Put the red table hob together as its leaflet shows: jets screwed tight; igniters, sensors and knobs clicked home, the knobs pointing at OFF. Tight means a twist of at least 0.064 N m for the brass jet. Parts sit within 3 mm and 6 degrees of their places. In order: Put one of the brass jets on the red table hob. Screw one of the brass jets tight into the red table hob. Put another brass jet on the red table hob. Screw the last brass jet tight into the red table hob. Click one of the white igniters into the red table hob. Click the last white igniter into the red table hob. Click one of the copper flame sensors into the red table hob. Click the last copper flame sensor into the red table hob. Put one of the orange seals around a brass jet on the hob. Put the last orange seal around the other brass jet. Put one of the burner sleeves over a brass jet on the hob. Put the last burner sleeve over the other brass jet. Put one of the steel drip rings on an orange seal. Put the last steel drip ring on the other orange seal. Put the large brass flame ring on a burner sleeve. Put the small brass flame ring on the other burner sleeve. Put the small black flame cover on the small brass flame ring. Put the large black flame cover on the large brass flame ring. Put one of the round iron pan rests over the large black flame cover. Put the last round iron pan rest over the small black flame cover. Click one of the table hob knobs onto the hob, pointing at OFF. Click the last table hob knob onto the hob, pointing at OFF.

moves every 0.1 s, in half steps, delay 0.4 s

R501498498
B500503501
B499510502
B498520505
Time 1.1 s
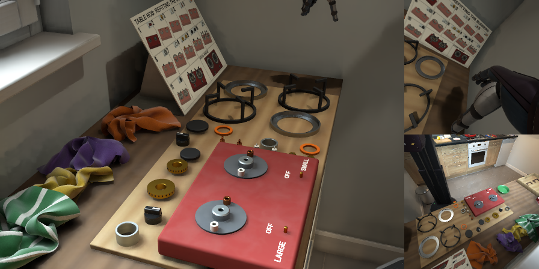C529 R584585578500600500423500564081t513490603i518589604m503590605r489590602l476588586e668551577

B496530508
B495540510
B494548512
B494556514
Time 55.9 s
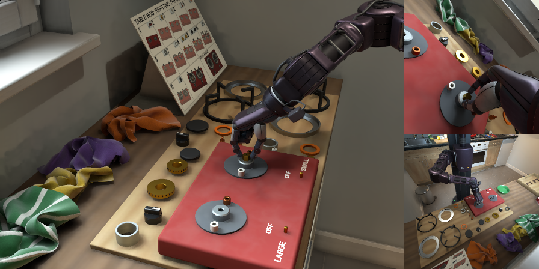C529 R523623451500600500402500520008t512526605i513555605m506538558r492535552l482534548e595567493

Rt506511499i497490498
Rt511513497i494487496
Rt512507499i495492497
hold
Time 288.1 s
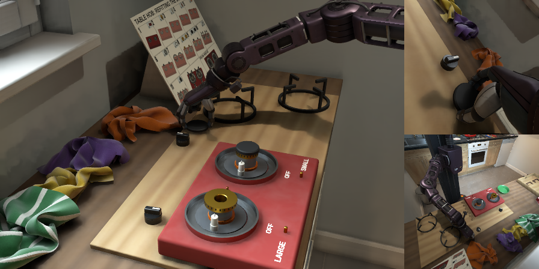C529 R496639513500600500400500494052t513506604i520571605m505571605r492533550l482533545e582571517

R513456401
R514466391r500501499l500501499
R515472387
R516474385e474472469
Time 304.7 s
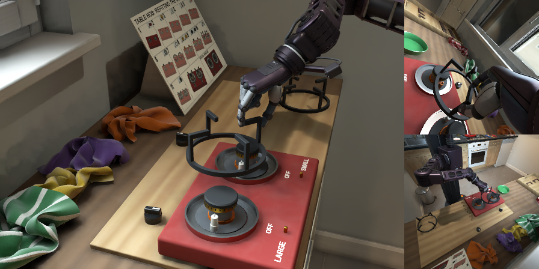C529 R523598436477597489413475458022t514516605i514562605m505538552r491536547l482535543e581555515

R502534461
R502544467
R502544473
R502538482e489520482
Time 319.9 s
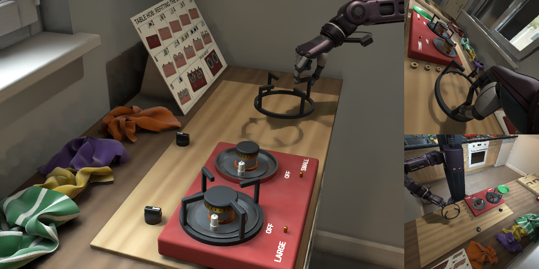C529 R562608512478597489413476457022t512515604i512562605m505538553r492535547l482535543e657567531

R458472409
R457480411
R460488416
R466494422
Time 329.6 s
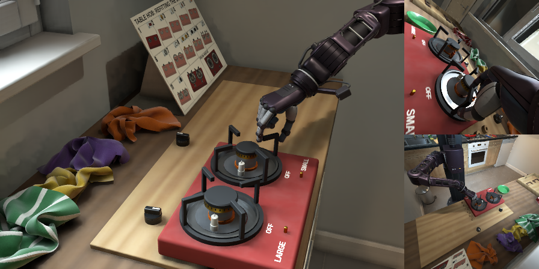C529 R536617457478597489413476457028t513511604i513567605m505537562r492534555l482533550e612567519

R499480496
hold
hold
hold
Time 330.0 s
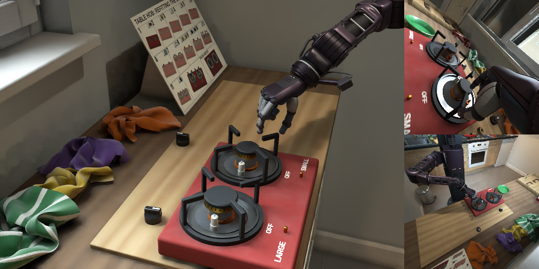C529 R536612457478597489413476457028t513511604i513567605m505537562r492534555l482533550e612564519

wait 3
R501500498
hold
hold
Ri500502500m500500501
Rt500495501i501507501m499501510
Rt500487501i504513501m499512529
Rt500482499i505518499m499531539
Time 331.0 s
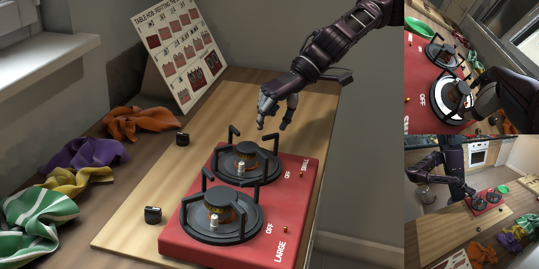C529 R536610457478597489413476457028t513511604i513567605m505537562r492534555l482533550e612563519

Rt500484498i505513499m501549532
Ri504509498m501538515
Rm501523502
Rm500511499
Rm500506500
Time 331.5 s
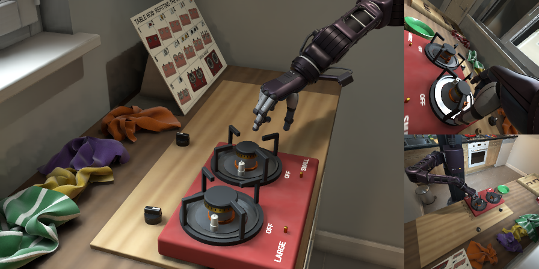C529 R536610457478597489413476457059t513497605i517583606m504554598r492534555l482533550e612563519

R501498498
R501494498
R501488498
R501486498
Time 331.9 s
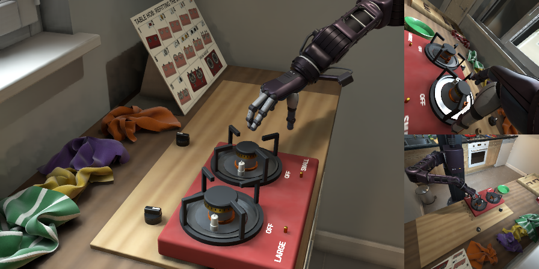C529 R536610457478597489413476457081t513490603i520589604m505588605r492534555l482533550e612563519

R501488498
hold
R501496496
hold
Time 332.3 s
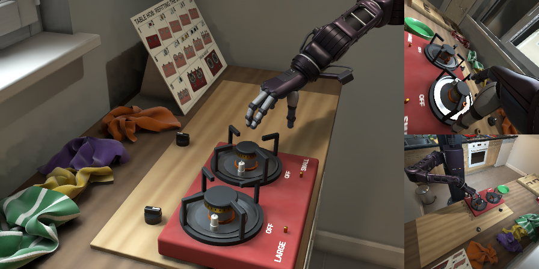C529 R536609457478597489413476457081t513490603i520589604m505589605r492534555l482533550e613562519

hold
R501500498 B500500501
B500503508
B501508521
B502514536
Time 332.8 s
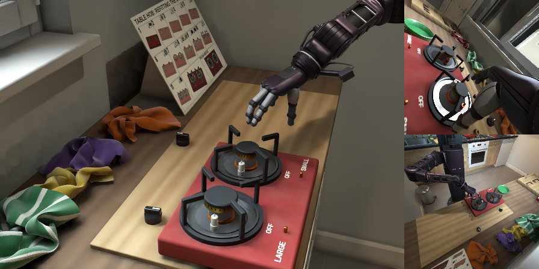C529 R536608457478597489413476457081t513490603i520589604m505589605r492534555l482533550e613561519

B502520549
B502525561
B502528569
B502529573
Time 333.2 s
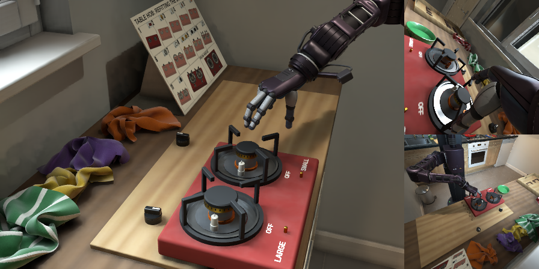C529 R533608451478597488415476454081t513490603i520589604m505589605r492534555l482533550e609561516

B501530575
B501529573
B502526567
B502523559
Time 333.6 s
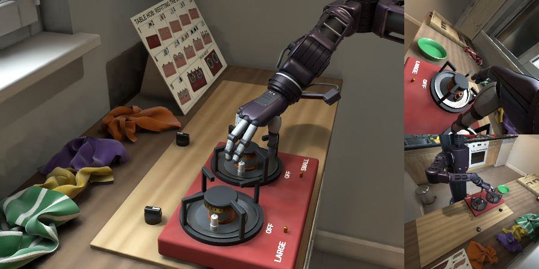C529 R522608420481597485424476439081t513490603i520589604m505589605r492534555l482533550e587561500

B501518547
B501513532
B501507517
hold
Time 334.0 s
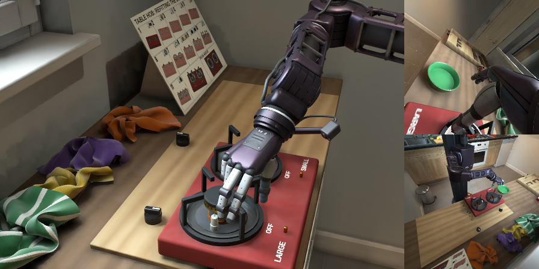C529 R517608383485597482438476425081t513490603i520589604m505589605r492534555l482533550e563561474

hold
hold
hold
hold
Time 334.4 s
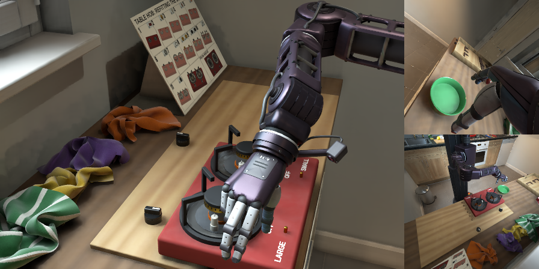C529 R517608368486597480445476420081t513490603i520589604m505589605r492534555l482533550e554561460

R497492503500504500500
R492488512501508498500t500505501i500493501m500494500
R478486529501518498500t500511501i500485501m500488500
R468490540501528496500t500515501i500486501
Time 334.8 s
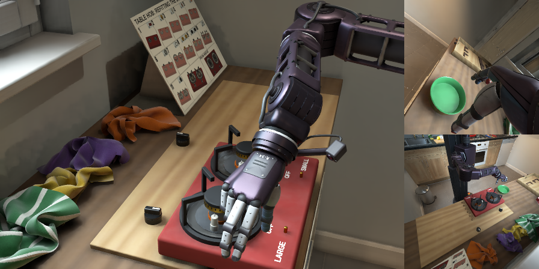C529 R517608369486597480445476420081t513490603i520589604m505589605r492534555l482533550e554561460

R465494545502536494500t500512500i500488500m500489500
R467496544502540494500t500509500i500496500m500490500
R470498541502540494500i500496500m500495500
R473500538500540494500t500502500i500501500
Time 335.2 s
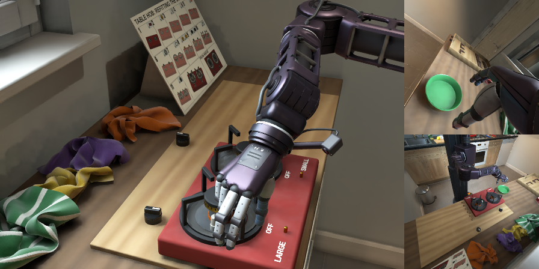C529 R514606373486597481438477425070t513497605i520578605m505581606r492534555l482533550e555560462

R474502536500540494500t500506500i500497500m500499500
R472502535502540494500t499500500i500500499m500499500e499496497
R470502535502540494500t500505500i500497500m500497500e496494492
R471500533502540494500t500499500i500499500m500498500e495492490
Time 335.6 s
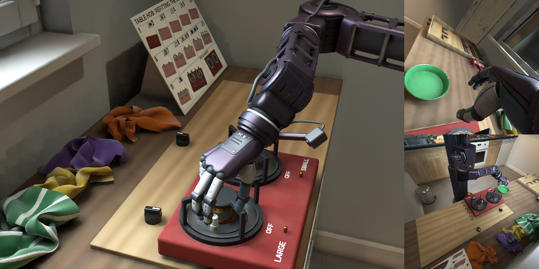C529 R507605382486598486420480444051t513508605i520571606m505571606r492534555l482533550e556561464

R473502531502540494500t500499500
R473500531502540494500
R476502530502540494500i500501500
R476502530502540494500
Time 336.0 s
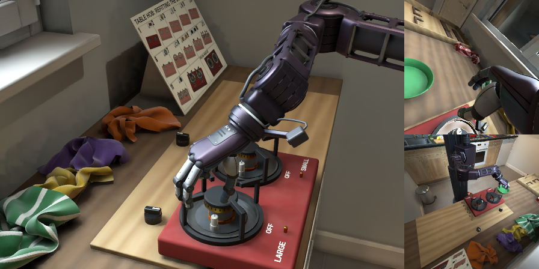C529 R501606390487599490407484468046t513511605i520569605m505570606r492534555l482533550e556560464

R474502529502540494500e490484478
R473500531502540494500e493468477
R473500531502540494500e490468472
R473500531502540494500e492470472
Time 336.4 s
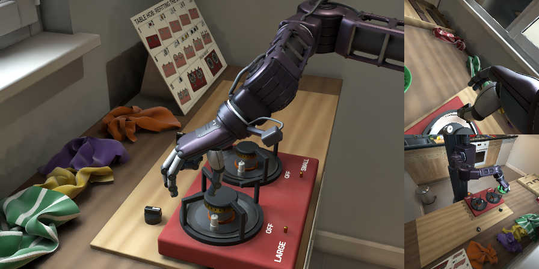C529 R496606396489599494401489494047t513510605i520569605m505569606r492534555l482533550e555560462

R472502535502540492500e493470470
R471502539502540494500e493474470
R470504541502540494500e493480470
R470514541502538494500e489488467
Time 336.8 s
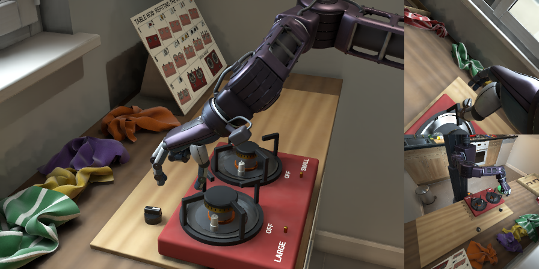C529 R491607403492600497403493521047t513510605i520570605m505569606r492534555l482533550e553556458

R471538537502534494500e488498465
R474564534501528496500e484518465
R476584530501524496500e484542472
R478588529501518498500e484554478
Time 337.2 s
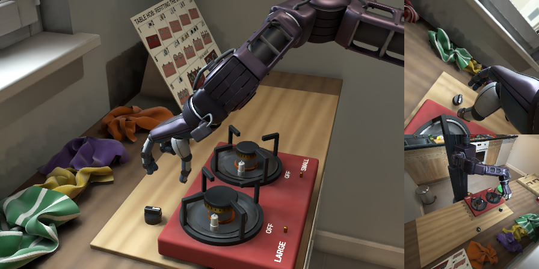C529 R485608411496600499412497547047t513510605i520570605m505569606r492534555l482533550e552551452

R484576522501512498500
R494554513502508501500
R499526504
R503510499
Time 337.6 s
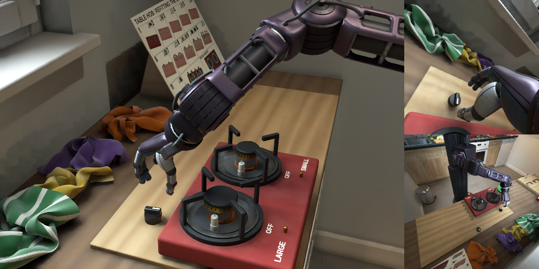C529 R479621418500600500422500563047t513510605i520570605m505569606r492534555l482533550e549554445

hold
hold
hold
R498510499
